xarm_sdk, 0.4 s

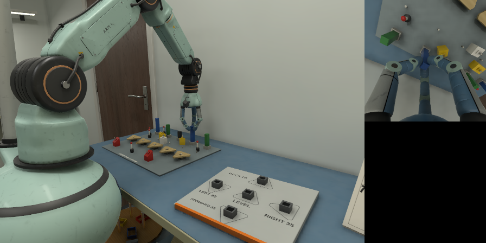R 547 111 87, 0 0 -100, -2 100 0, 12, tips 0 -15 148, 12 6 148, -12 6 148. Base. Camera -153 -591 348, 66 72 -23, 73 -68 -4
arm.set_servo_cartesian([547.4, 110.8, 87.3, 179.8, 0.0, -178.9])
arm.set_gripper_position(71)
arm.move_thumb(0.0, -14.6, 147.5)
arm.move_index(12.5, 5.7, 148.0)
arm.move_middle(-12.5, 5.6, 148.0)
base.move(0.0, 0.0, 0.0)

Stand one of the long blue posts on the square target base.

arm.set_servo_cartesian([547.3, 110.8, 91.0, 179.8, 0.0, -178.9])
arm.set_gripper_position(0)
arm.move_thumb(0.0, -8.3, 144.9)
arm.move_index(-3.9, 1.2, 139.6)
arm.move_middle(3.9, 1.3, 139.2)
